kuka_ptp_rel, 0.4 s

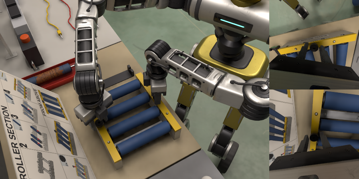R joints 103 40 -113 81 -78 78 139, 520 -242 89, 0 0 -100, -98 18 0, 39. L joints 87 -9 -90 87 88 -90 -138, 327 -134 90, 0 0 -100, 81 58 0, 39. Torso joints 407. Camera 803 134 842, -48 -37 -79, -55 83 -5

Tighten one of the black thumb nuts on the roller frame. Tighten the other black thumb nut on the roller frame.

R: PTP_REL {A1 -1.12, A2 0.52, A3 2.02, A4 0.17, A5 -1.20, A6 0.92, A7 -50.87}
L: PTP_REL {A1 -0.29, A2 0.04, A3 0.30, A4 0.15, A5 -0.40, A6 -0.29, A7 51.19}
